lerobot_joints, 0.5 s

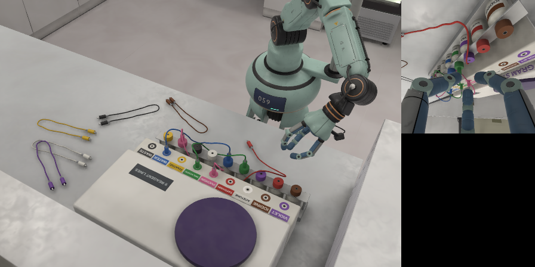R joints -38 32 81 -47 68 54, 546 233 196, 41 -47 -78, 91 18 37, 24, tips 0 -20 147, 17 10 147, -18 9 147. Torso joints 298. Base. Camera 1360 392 1027, -62 -35 -70, -50 86 1
{"j1.pos": -38.4, "j2.pos": 32.2, "j3.pos": 81.0, "j4.pos": -46.7, "j5.pos": 68.0, "j6.pos": 53.8, "grip.pos": 17, "thumb_x.pos": 0.0, "thumb_y.pos": -20.2, "thumb_z.pos": 146.5, "index_x.pos": 17.3, "index_y.pos": 9.8, "index_z.pos": 146.9, "middle_x.pos": -17.5, "middle_y.pos": 9.5, "middle_z.pos": 146.8, "t1.pos": 298.2, "forward.pos": 0.0, "left.pos": 0.0, "turn_left.pos": 0.0}

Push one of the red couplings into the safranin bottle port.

{"j1.pos": -36.6, "j2.pos": 29.8, "j3.pos": 81.7, "j4.pos": -39.4, "j5.pos": 74.2, "j6.pos": 31.9, "grip.pos": 17, "thumb_x.pos": 0.0, "thumb_y.pos": -20.3, "thumb_z.pos": 146.5, "index_x.pos": 17.2, "index_y.pos": 10.0, "index_z.pos": 147.1, "middle_x.pos": -17.7, "middle_y.pos": 9.7, "middle_z.pos": 146.9, "t1.pos": 298.2, "forward.pos": -0.2, "left.pos": 0.2, "turn_left.pos": 0.0}
